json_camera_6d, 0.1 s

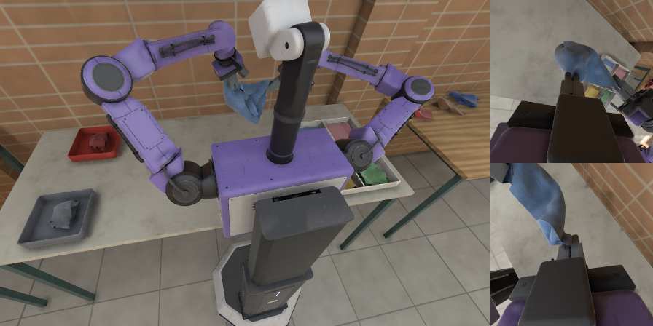R 103 -309 925, -67 31 67, 23 -77 59, 6. L -43 -294 843, 13 33 94, 86 -51 6, 3. Base. Camera 1667, 3 -65 -76
{"right": {"position": [0.103, -0.309, 0.925], "rotation": [-0.702, -0.554, -0.448, 0.233, -0.772, 0.591], "gripper": 0.006}, "left": {"position": [-0.043, -0.294, 0.843], "rotation": [-0.503, -0.792, 0.346, 0.855, -0.514, 0.064], "gripper": 0.003}, "base": [0.000, 0.000, 0.000]}

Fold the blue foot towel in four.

{"right": {"position": [0.106, -0.327, 0.895], "rotation": [-0.768, -0.484, -0.418, 0.176, -0.788, 0.589], "gripper": 0.007}, "left": {"position": [-0.046, -0.292, 0.846], "rotation": [-0.453, -0.818, 0.356, 0.878, -0.478, 0.018], "gripper": 0.000}, "base": [0.000, 0.000, 0.000]}
